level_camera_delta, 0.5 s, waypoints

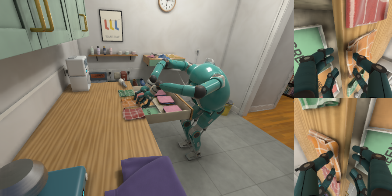R -65 554 1065, -56 76 -34, 71 65 28, 47, tips 0 -33 146, 12 31 147, -12 31 147. L -40 553 991, -64 76 2, -76 -64 -10, 47, tips 0 33 146, 12 -31 147, -12 -31 147. Base. Camera 1433, 1 44 90, 100 -3 0

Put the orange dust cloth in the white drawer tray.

R511502504500500500499t500500500i500500500m500500500 L508503501500500500501t500500500i500500500m500500500 B500500500
